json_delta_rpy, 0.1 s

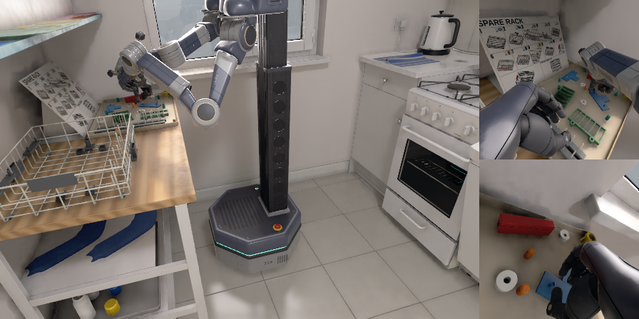R 490 -332 848, 1 0 -100, -46 -89 0, 9, tips 18 30 106, 18 64 108, 6 44 75, -10 40 66, -22 39 60. L 452 18 1033, -35 -61 -71, -86 51 0, 21, tips 15 -29 124, 21 -65 125, 4 -65 125, -12 -65 122, -27 -67 109. Base. Camera 340 1257 1328, -19 -85 -50, -97 25 -6

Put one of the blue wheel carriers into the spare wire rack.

{"right": {"position": {"x": 0.0, "y": 0.2, "z": -5.4}}}
